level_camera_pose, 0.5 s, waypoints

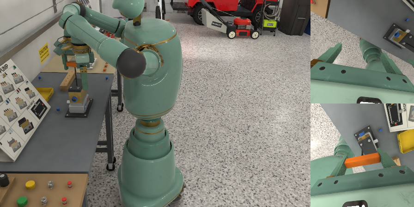R -355 469 1151, 0 100 0, -98 0 22, 79. L -268 445 968, 0 100 0, -30 0 95, 110. Base. Camera 1567, 2 49 87, 100 -4 0
R411617538500600500402500522079 L433611492500600500470500595110 B500500500

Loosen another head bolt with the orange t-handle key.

R408617538500600500415500553069
